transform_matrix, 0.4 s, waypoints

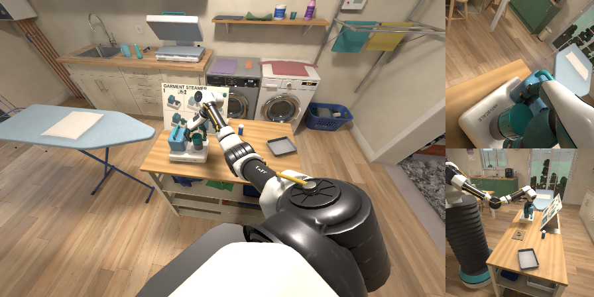R 580 -287 135, 0 0 -100, 40 92 0, 61, tips 15 9 125, 24 85 125, 6 85 125, -10 41 59, -22 41 53. Base. Head -38 49. Camera 55 -52 696, 52 -40 -76, -61 -79 0
matrix: -0.917 0.398 -0.001 0.580 0.398 0.917 -0.005 -0.287 -0.001 -0.005 -1.000 0.135; gripper: 0.061; thumb: 0.015 0.009 0.125; index: 0.024 0.085 0.125; middle: 0.006 0.085 0.125; ring: -0.010 0.041 0.059; little: -0.022 0.041 0.053
base: 0.000 0.000 0.000
head: -0.660 0.857

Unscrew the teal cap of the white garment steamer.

matrix: -0.352 0.936 -0.003 0.581 0.936 0.352 -0.002 -0.286 -0.001 -0.004 -1.000 0.135; gripper: 0.057; thumb: 0.015 0.010 0.124; index: 0.024 0.083 0.125; middle: 0.006 0.084 0.125; ring: -0.010 0.041 0.064; little: -0.022 0.040 0.058
